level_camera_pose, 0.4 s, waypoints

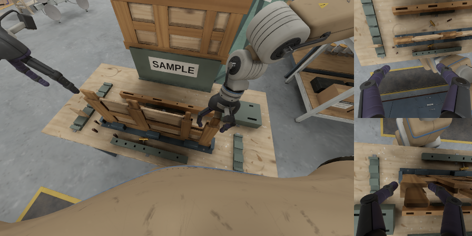R 133 409 192, -12 97 -22, -97 -7 25, 66, tips 0 -42 146, 0 41 147. L -345 251 249, 10 99 4, 95 -9 -31, 103, tips 0 60 146, 0 -60 147. Base. Camera 610, 0 87 49, 100 0 0
R533602298488597478403493525066t500500500i500500500 L414563312510599504595491469103t500500500i500500500 B500500500

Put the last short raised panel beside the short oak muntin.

R534589300488597478403493525065 L414563312510599503595491469103
